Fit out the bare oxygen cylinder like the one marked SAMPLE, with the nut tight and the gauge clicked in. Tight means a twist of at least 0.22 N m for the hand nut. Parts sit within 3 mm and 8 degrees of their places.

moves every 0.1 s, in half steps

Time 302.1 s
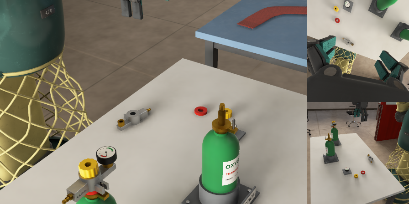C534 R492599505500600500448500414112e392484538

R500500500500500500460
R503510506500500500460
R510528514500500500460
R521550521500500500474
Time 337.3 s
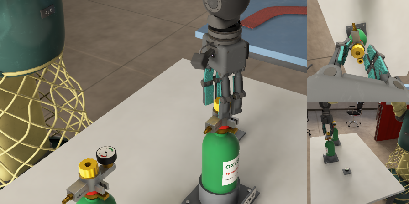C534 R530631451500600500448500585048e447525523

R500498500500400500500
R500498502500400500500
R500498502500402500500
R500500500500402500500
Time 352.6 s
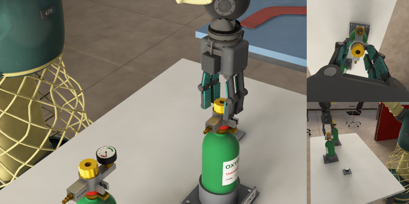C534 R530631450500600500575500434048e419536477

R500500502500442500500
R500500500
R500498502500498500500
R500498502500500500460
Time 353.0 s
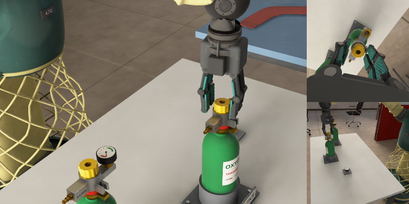C534 R530631450500600500590500456048e418537475

R500498502500500500460
R500500500500500500460
R500500502500500500490
R500500502500508500490
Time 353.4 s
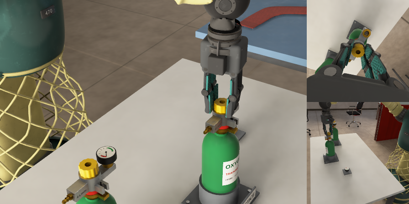C534 R530631450500600500590500456032e418537475

R500500502500542500490e503492506
R500502502500580500500
R500502502500596500500
R500502500500598500500
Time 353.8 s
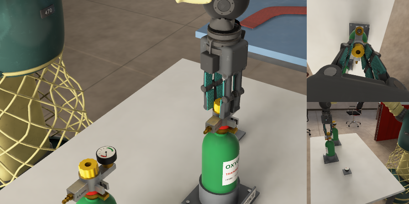C534 R530631450500600500557500418032e420534479

R500502500500598500500
R502500498500600500500
R502500498500600502500e523482539
R502500498500598502500
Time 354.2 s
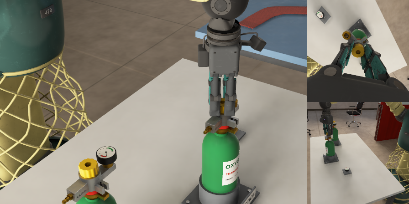C534 R530631451500600500485500401032e425529487

R502500498500598500500
R502500498498598500500
R500500498498600500500
R500500498498600500500
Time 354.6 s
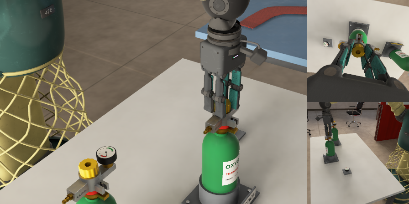C534 R530631451500600500421501438032e431525498

R501500496498598500500e526492544
R501500496500598502500
R501500496500598502500
R501500496498600502500
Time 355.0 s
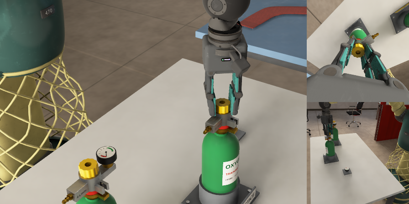C534 R530631451500600501400500508032e437524507

R499500496498600502500
R499498496498600502500
R497498495498600502500
R496498497498592502500
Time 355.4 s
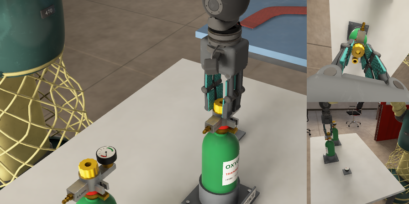C534 R530631451501600501434500575031e444524518

R498498498498558502500
hold
hold
R498498498
